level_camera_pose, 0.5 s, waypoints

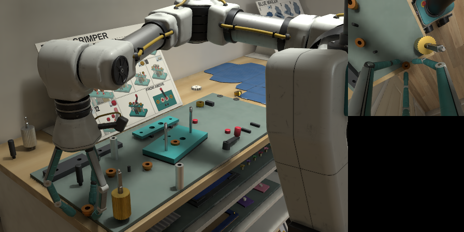R -176 461 605, 0 100 0, -21 0 -98, 40, tips 0 -26 200, 23 13 200, -23 13 200. Base. Camera 485, 0 40 92, 100 1 0
R456615401500600500479500402040t500500500i500500500m500500500 B500500500

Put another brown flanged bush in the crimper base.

R457615402500600500479500402019t500511500i491495500m510494500
